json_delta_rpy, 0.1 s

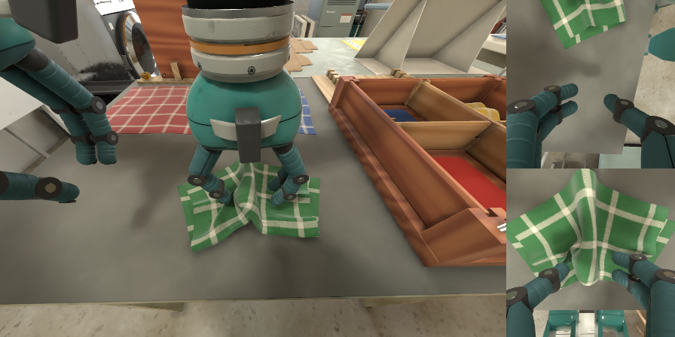R 311 4 42, 0 -2 -100, 9 -100 2, 50, tips 0 -34 145, 12 33 147, -12 33 147. L 299 174 101, 0 0 -100, -100 -2 0, 30, tips 0 24 146, 12 -23 147, -12 -23 147. Base. Head 0 48. Camera 187 0 226, 67 0 -74, 0 -100 0

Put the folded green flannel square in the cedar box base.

{"right": {"position": {"x": 1.4, "y": -0.2, "z": -6.1}, "rotation": {"roll": 0.3, "pitch": 0.1, "yaw": 0.0}, "grip": 0.40}}
